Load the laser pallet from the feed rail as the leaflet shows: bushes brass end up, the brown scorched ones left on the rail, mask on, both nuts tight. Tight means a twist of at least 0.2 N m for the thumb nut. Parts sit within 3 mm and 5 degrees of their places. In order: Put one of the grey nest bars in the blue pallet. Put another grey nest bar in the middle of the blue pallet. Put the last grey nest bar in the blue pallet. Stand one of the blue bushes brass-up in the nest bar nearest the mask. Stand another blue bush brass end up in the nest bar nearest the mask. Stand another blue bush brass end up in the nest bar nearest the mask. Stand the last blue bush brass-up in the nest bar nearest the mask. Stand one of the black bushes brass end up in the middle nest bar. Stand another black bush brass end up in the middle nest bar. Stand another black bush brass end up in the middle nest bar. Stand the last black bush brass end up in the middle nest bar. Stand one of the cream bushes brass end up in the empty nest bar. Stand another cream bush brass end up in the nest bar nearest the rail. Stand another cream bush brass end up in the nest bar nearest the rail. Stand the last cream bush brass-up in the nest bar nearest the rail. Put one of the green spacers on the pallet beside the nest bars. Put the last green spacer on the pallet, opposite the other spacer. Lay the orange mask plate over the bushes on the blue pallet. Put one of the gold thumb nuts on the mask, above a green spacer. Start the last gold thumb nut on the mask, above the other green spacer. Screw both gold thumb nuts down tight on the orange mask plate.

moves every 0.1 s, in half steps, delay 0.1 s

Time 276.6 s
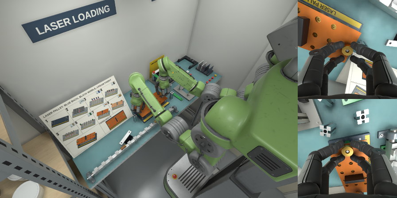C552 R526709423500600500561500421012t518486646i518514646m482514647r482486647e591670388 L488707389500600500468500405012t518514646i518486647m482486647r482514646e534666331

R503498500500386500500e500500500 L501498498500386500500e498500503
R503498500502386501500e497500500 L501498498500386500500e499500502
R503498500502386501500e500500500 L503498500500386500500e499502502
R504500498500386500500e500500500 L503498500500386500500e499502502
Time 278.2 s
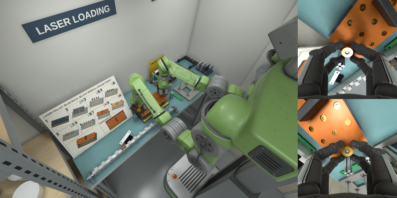C552 R526709423499600500486500599012t518486646i518514646m482514647r482486647e594655387 L488709389501600500599499486012t518514646i518486647m482486647r482514646e533670332

R504500498500510500500t500504500i500496500m500495500r500505500 L503498500500510503500t500496500i500505500m500505500r500495500
R504498498500516500500i500496500r500505500 L501498498502516501500i500505500m500505500
R503498500500526500500t500504500i500496500m500495500r500506500 L501498498500526500500t500496500i500505500m500505500r500495500
R503500500500560500500t500504500i500496500m500495500r500506500 L501498498500560500500t500496500i500505500m500505500r500495500
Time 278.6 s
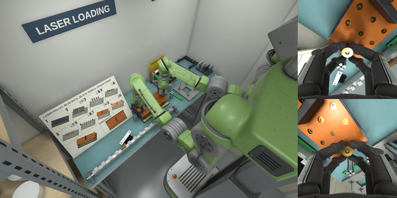C552 R526709423500600500496500600005t518489646i518511646m482510647r482491647e594655387 L488709389500600500597500476004t518510646i518490647m482490647r482510647e534670331

R503498500500596500500t500502500i500496500m500495500 L503498500500594500500t500496500i500505500m500505500r500495500
R503500500500610500500t500499500i500495500r500500499 L501498498500610500500t500496501i500504500r500496500
R501500498500612500500t500503499i500497499m500495498r500506498 L501498498500612500500t500497498i500507496m500507496r500492496
R501498498500612500500t500509497i500490496m500487494r500514494 L503500500500612500500t500492495i500515492m500514492r500485492
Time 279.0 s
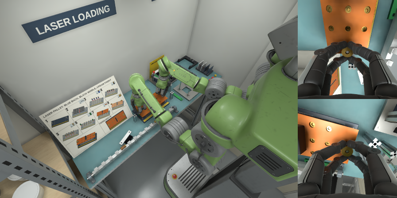C552 R526709424500600500562500578000t518490647i518506646m482507647r482493647e594659387 L488709389500600500558500419000t518506647i518492648m482494647r482508648e534667331

R501498498499612502500t500514494i500485491m500481490r500520490 L503500500500612500500t500488493i500520489m500519489r500480489
R501498498499614502500t500514493i500483490m500479488r500521488 L501498498500612500500t500489494
R503498500500614500500r500521489 L501496498500614500500t500489494i500519490m500518490
R503498500500612500500i500483491m500479489e495512504 L501496498500614500500e498498503
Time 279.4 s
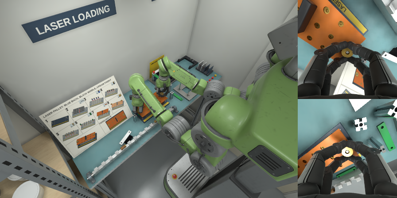C552 R526710423499600500600501503000t519494646i518504645m482506647r482496646e593664387 L488709389500600500476500403000t518505645i518494646m482495646r482506646e535663330

R503498500500612500500e498502503 L501498498500612500500e496508505
R503498500498614499500 L501496498500612500500
R503498500498614499500e494504505 L503496500500612500500e498498503
R503498500500612500500e498498503 L503498500500612500500r500481490e498504503
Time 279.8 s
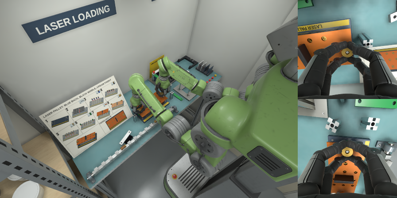C552 R526710423500600500567500426000t519494646i518504645m482506647r482496647e593666388 L488709389500600500411500455000t519505645i518494646m482495646r482506646e535663330

R503498500500612500500 L501496498502612501500
R503498500500612500500e496506502 L501498498502614501500e499498502
R503498500500612500500e496498502 L503498500500614500500e496504505
R503498500500614500500e499494502 L503496500500612500500e496502505
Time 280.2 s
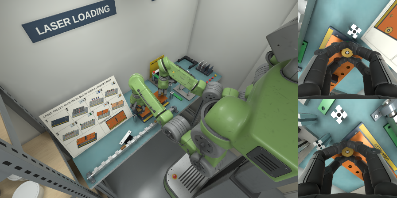C552 R526710423500600500488500401000t519494646i518504645m482507647r482496647e592667388 L488709389500600500408500538000t519505645i518494646m482496646r482506646e535663330

R503498500499614502500 L500498500500612500500
R503498500499612502500e498508503 L501498498500614500500e499498502
R503498500497612500500e498498503 L503496500502614501500e499506502
R503498500498614499500e498494503 L503498500502612501500e499506502
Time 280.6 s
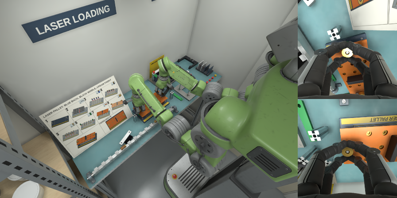C552 R526710423499600500417499444000t519494646i518504645m482507647r482496647e592668388 L488709389500600500469500595000t519505645i518494646m482496646r482506646e535662330

R503498500500614500500e498494503 L501498498500612500500e498500503
R503498500500612500500e500496500 L501496498500612500500e498500503
R503498500500612500500e499496502 L503498500500610500500e498500503
R503498500499612502500 L503498500500594500500
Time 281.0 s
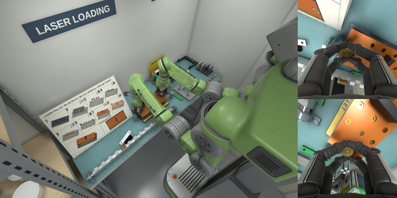C552 R526710423500600500404500527000t519494646i518504645m482507647r482496647e592667388 L488709389500600500551500586000t519505645i518494646m482496646r482506646e535663330

R503498500499614502500 L503498500500570500500
R503498500500614500500 L503496500500538500500
R503498500500610500500 L503496500500514500500t500491496i500516492m500515493r500483492
R503498500500592500500 Lt500493497i500513493m500512494r500486493
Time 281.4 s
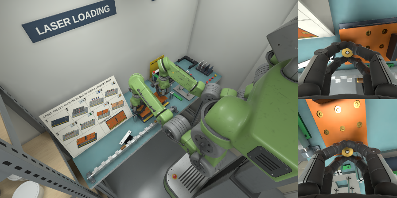C552 R526710423500600500458500591000t519494646i518504645m482507647r482496647e591670388 L488709389500600499583500556000t519505645i518494646m482496646r482506646e535662330

R503498500500570500500
R503498500500540500500 Li500513494m500513494
Rt500511495i500486493m500482491r500517491
Rt500509497i500489495m500484493r500515493
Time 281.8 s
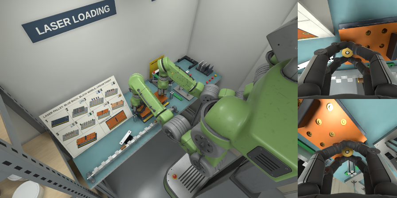C552 R526710423500600500501500600000t519494646i518504645m482507647r482496647e591673389 L488709389500600499583500555000t519505645i518494646m482495646r482506646e535662330

Rt500509496
hold
Ri500488494m500484492
hold
R504500501
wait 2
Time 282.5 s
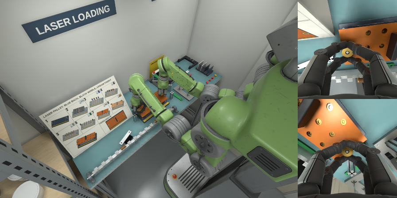C552 R526710423500600500500500600000t519494646i518505646m482507647r482496647e591673389 L488709389500600499583500555000t519505645i518494646m482495646r482506646e535662330

R503500500500496500500i500487494m500483492r500516492e498508503 L503494500502494501500e498498503
R503500500500484500500t499506497i500492496m500489494r500510494 L503494500502482501500t500497498i500508496m500508496r500491496
R504500501500452500500t499498499i500502499m500499498r500499498 L503492500500448500500t500503500i500499499m500498499r500500499
R504500501500420500500t500493500i500508500m500507499r500492499 L502490501500412500500t500508501i500493500m500492500r500507500
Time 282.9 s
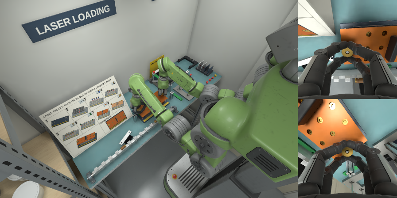C552 R526710424500600500490500599000t519494646i518505646m482506647r482495647e590673389 L488709389500600500576500565000t519506646i518494646m482495646r482506646e535662330

R504500498500404500500t500493501i500508501m500510501r500490501 L502490501500396500500i500492501m500490501r500510501
R504498498500402500500t500493501i500508501r500491501 L503492500500394500500m500491501r500510502
R503498500500402500500i500504501m500504501r500496501 L504498498500392500500m500496501
R501498498500402500500t500499500m500501500r500499500 L501500498500394500500m500499500r500501500e496512505
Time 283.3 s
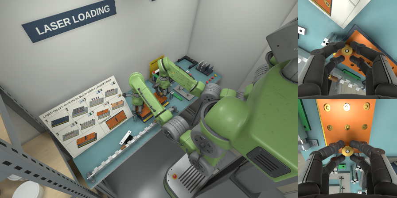C552 R527710424500600500427500568012t519486647i518514646m482514647r482486647e591671388 L488707389500600500508500600010t519514647i518487647m482485646r482514647e534665331

R501498498502402501500i500499500 L501498498500394500500m500501500
R501498498502402501500t500501500i500499500e503496500 L503498500500394500500e498500503
R501500498500402500500e499504502 L503500500498394499500e499494502
R501498498500404500500e496504502 L501498498500394500500e498496503
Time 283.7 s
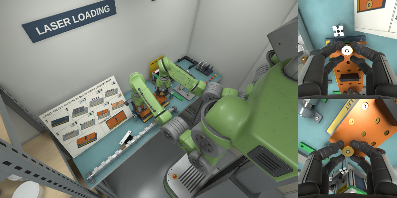C552 R526710424499600500400499499012t519486647i518514646m482514646r482486647e592668388 L488707389500600500433500574011t519514647i518486647m482486647r482514647e534667331

R503498500500418500500 L501498498500392500500
R503498500500438500500e499498502 L503500500500392500500e498502503
R503498500500466500500 L503498500500394500500e499494502
Re499500502 L502498497500394500500e499494502
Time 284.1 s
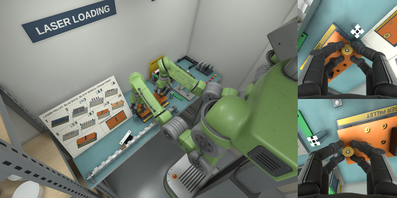C552 R526710424499600500415499447012t519486647i518514646m482514646r482486647e592668388 L488707389500600500400500502011t519514647i518486647m482486647r482514647e534667331

L502500497500394500500e499498502
L503500500500394500500
L502498501500392500500
L501498498500392500500
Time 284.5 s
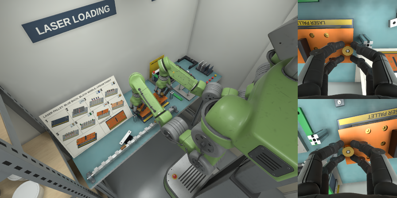C552 R526710424499600500416499445012t519486647i518514646m482514646r482486647e592668388 L488707389500600500430500429011t519514647i518486647m482486647r482514647e534667331

L501498498500394500500
L501498498500394500500
L503498500500394500500
L503500500500398500500
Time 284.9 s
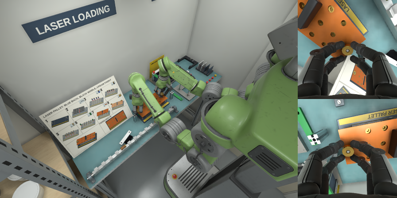C552 R526710424499600500416499446012t519486647i518514646m482514646r482486647e592668388 L488707389500600500505500400011t519514647i518486647m482486647r482514647e533672332

L503506500500414500500
L501510498500434500500
L501506498500462500500
hold
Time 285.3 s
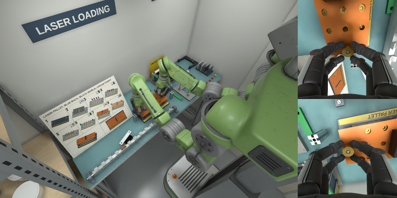C552 R526710424499600500416499446012t519486647i518514646m482514646r482486647e592668388 L488709389500600500560500420011t519514647i518486647m482486647r482514647e533674333

hold
R501498498500504500500t500503500i500498500m500498500r500503500 L504498498500506500500t500497500i500503500m500503500r500497500
R500498497500508500500t500505500i500495500m500495500r500505500 L504498498500510500500t500495500i500505500m500505500r500495500
R500498497500512500500t500505500r500505500e496502502 L501498498500516500500t500495500i500506500m500505500e501488498
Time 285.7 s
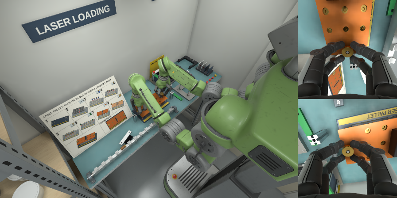C552 R526710424499600500415499447010t519487647i518513646m482513646r482487647e592668388 L488709389500600500559500419009t519512647i518488647m482487647r482513647e533674333

R501498498500520500500t500505500i500495500m500495500r500505500 L501498498500526500500t500495500i500506500m500505500r500495500
R503498500500546500500t500505500i500495500m500495500r500505500 L501498498500560500500t500495500i500506500m500505500r500495500
R503498500500572500500t500505500i500495500m500495500r500505500 L503500500500594500500m500505500r500495500
R503498500500582500500t500503499i500495498m500495498r500505498 L503498500500608500500t500498498i500506497m500504498r500496498
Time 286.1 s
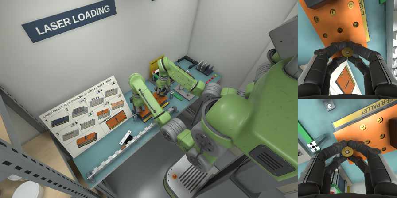C552 R526710423500600500404500472000t519493647i518508647m482508647r482493647e592669388 L488709389500600500528500404000t519507647i518492648m482492647r482509647e533672332

R501498498500584500500t500509496i500487494m500487494r500513494 L501498498500610500500t500491496i500515493m500513494r500487494
R501500498500586500500t500515492i500480489m500479489r500520489 L501500498500610500500t499486493i500522488m500519489r500479489
R503498500499584502500i500480489m500479489r500520489 L501498498500610500500t499485493i500523488m500520489r500479489
R503498500499572502500 L501498498500612500500m500519490
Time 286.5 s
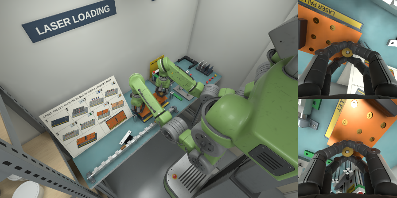C552 R526710423500600500407500536000t519495647i518505646m482506646r482495646e590673389 L488709389500600499447500415000t519504646i518494647m482495646r482506646e534668331

R503498500500554500500 L501498498500612500500
R503498500500530500500t499512494i500483492m500482491r500516492 L501498498502610501500
Rt499510495i500486493m500485493r500514493 L501498498502610501500
L501498498500612500500
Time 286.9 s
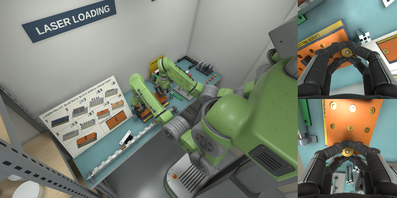C552 R526710423499600500424500565000t519494647i518505646m482506646r482495646e590675389 L488709389500600500401500484000t519504646i518494647m482495646r482506646e535664330

L501498498500612500500e498496503
L501498498500610500500e498506503
L503498500500610500500e498504503
L503498500500612500500
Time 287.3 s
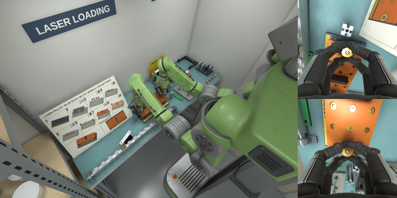C552 R526710423499600500424500565000t519494647i518505646m482506647r482495646e590675389 L488709389500600500423500564000t519504646i518494647m482495646r482506646e535663330

L503498500500612500500e499500502
L503498500500612500500e498506503
L502496501500608500500
Re499498502 L503498500501592498500e499500502
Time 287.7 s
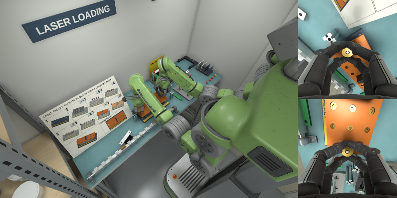C552 R526710423499600500424500565000t519494647i518505646m482506647r482495646e590675389 L488709389500600499497501600000t519504646i518494647m482495646r482506646e535663330

L503498500503570500500
L503498500500540500500
Lt499489495i500520490m500516492r500483492
Lt499491496i500517492m500513494r500486494
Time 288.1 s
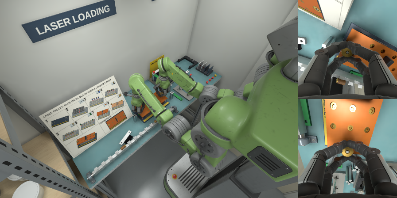C552 R526710423499600500424500565000t519494647i518505646m482506647r482495646e590675389 L488709389500600500540500592000t519504646i518494647m482495646r482506646e535662330

hold
Rt500508496i500490495m500489495r500510495 Li500516492r500487494
R503498500500494500500t500502499i500497499m500496499r500503499 L501494498502494501500t499498498i500509495m500506496r500494496
R503498500500482500500t500497500i500503500m500503500r500496500 L501490498502482501500t500510500i500494498m500492499r500507499
R503498500500444500500t500492500i500509500m500508500r500491500 L503486500500450500500t500517500i500484499m500483500r500516500
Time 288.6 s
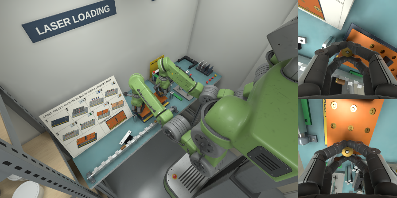C552 R526710423499600500421500562000t519494647i518506646m482507647r482494646e590675389 L488709389500600500536500593000t519506646i518494647m482494646r482506646e535662330

R503500500502406501500t500487500i500514500m500513500r500486500 L503482500500414500500t500516500i500483500m500483501r500517501
R503500500502388501500t500485500i500517500m500515500r500485500 L503486500500398500500i500487501
R501498498500384500500t500490500i500511500 L501488498500396500500
R501498498500384500500m500506500r500494500 L501492498498396499500r500502500
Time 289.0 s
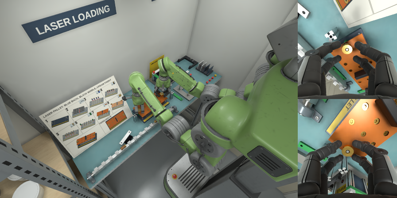C552 R526710424499600500400499496026t519479647i518521646m482520647r482480646e591672389 L488706389500600500473500596029t519523646i518478646m482478646r482523647e535664331

R501498498502384501500i500501500e500492500 L501496498498396499500e495504506
R501500498502386501500e500502500 L503500500500398500500e498498503
R501498498503386500500e500502503 L503500502500398500500e500498503
R503498500501384498500e496500499 L502498507500396500500e497496508
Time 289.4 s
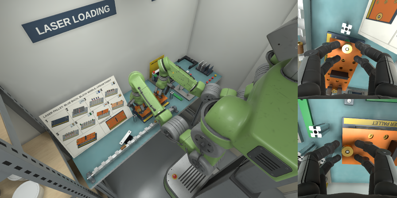C552 R526710424499600500440499420031t519476647i518524646m482523647r482477646e591670388 L488705389500600500413500549030t519523646i518477646m482476646r482524647e534665331

R503498500500384500500e495498504 L500500510499396502500e494496511
R503498500500386500500 L497508510500396500500e492506514
R503500500502386501500 L493512510500398500500e488516513
R501498498502384501500e503494500 L490516507500414500500e489514512
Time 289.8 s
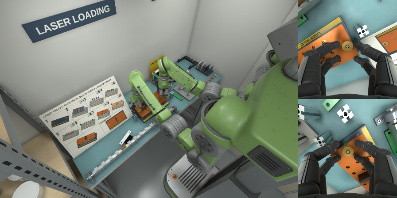C552 R526710424500600500524500403031t519476647i518523646m482523647r482477646e591669388 L487707391500600500404500471030t519523646i518477646m482476646r482524647e533665333

R502498497502384501500 L489516504500436500500e491512508
R502498497500384500500 L494508501500464500500
R503498500501386498500 L500500500502488501500
R503498500502386501500
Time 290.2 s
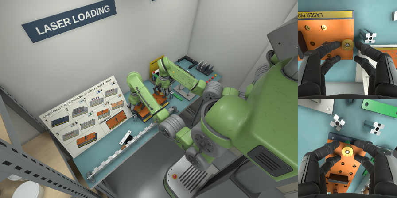C552 R526710423500600499590500457031t519476647i518523646m482523647r482477646e592666388 L485709392501600500423500436030t519523646i518477646m482476646r482524647e531668335

R502498497502384501500
R506500492502384501500
R510498490500386500500
R515498494500386500500
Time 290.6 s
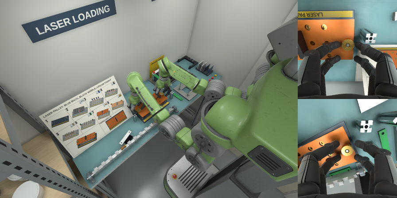C552 R527710423499600500591500542031t519476647i518523646m482523647r482477646e594662387 L485709393500600500423500436030t519523646i518477646m482476646r482524647e531668334

R517498498500388500500
R518500499500404500500
R516498502500428500500
R509498502500460500500
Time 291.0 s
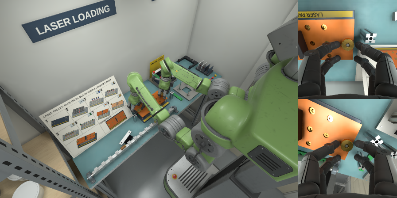C552 R530710422500600500535500594031t519476647i518523646m482523647r482477646e597659385 L485709393500600500423500436030t519523646i518477646m482476646r482524647e531668334

hold
hold
L501498498
hold
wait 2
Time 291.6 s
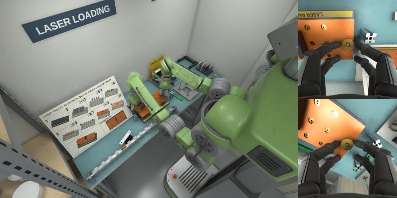C552 R530710422500600500525500597031t519476647i518523646m482523647r482477646e598658385 L485709392500600500423500436030t519523646i518477646m482476646r482524647e531668334

L501500498
hold
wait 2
R504500498502502501500t500505500i500496500m500495500r500504500 L504498498500502500500t500496500i500504500m500505500r500495500
L504498498500504500500
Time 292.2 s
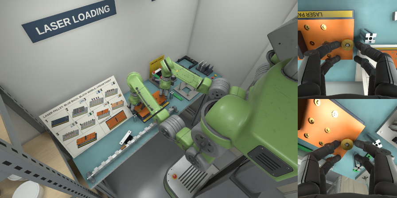C552 R530710422500600500525500597031t519477647i518523646m482523647r482477646e598658385 L485710392500600500423500436030t519523646i518477646m482477646r482524647e531668334

R502498497500502500500t500505500i500496500m500495500r500504500 Li500504500m500505500r500495500
R501498498500504500500t500501500i500496500m500495500r500504500 L503498500500502500500t500496500i500504500m500505500r500495500
Ri500499500m500495500r500504500 L503498500500502500500i500504500m500505500r500495500
R503498500500502500500i500501500m500495500r500504500 L501498498500504500500t500501500i500499500m500505500r500495500
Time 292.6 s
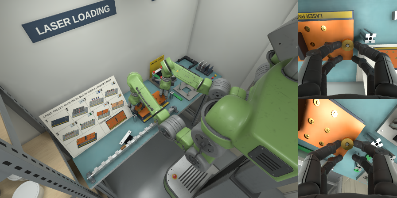C552 R531710422500600500527500596023t519480647i518520647m482517647r482482646e598658385 L485709392500600500422500438022t519519646i518481647m482483647r482517647e531668334

R501498498500502500500i500501500m500495500r500504500 Li500499500m500505500r500495500
R501498498500502500500m500495500r500504500 Lm500505500r500495500
R501498498500502500500m500495500r500504500 L503500500500502500500m500505500r500495500
R503498500500504500500m500495500r500504500 L503498500500504500500m500505500r500495500
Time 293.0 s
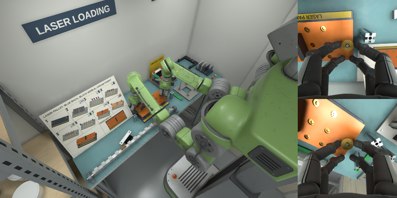C552 R530710422500600500528500596025t519480647i518521647m482511647r482486646e598658385 L485709392500600500421500439025t519521646i518480647m482489647r482512647e531668334

R501500498500508500500m500495500r500504500 L503498500500508500500m500505500r500495500
R502500497500514500500m500495500r500505500 L503498500500514500500m500505500r500495500
R501498496499526502500r500505500 L506498502500526500500t500493498i500511497m500509496r500491496
R499498494499542502500r500505500 L509500502502542501500t500480492i500529487m500526484r500474484
